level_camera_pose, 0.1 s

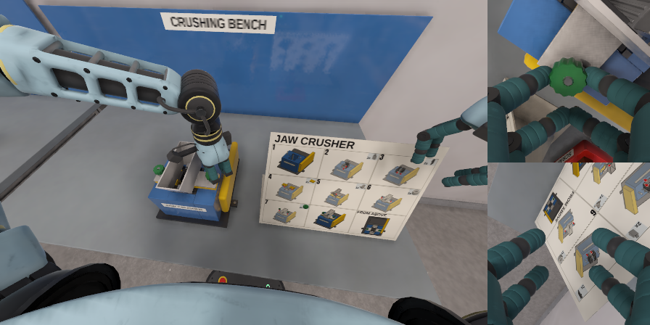R 355 235 173, 1 100 0, -42 0 91, 36, tips 19 -26 131, 19 26 131, -19 26 131, -19 -26 131. L -74 370 249, 0 100 0, -49 0 87, 21, tips 19 18 130, 19 -19 130, -19 -4 125, -19 6 125. Camera 549, 0 80 61, 100 0 0
R589559293501600500458500591036t500500500i500500500m500500500r500500500 L481593312500600500451500587021t500500500i500500500m500500500r500500500

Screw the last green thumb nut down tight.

R589559293501600500458500591037t500500501r500501500 L482592311500600501485499599007t500478490i500534482m500517490r500483490
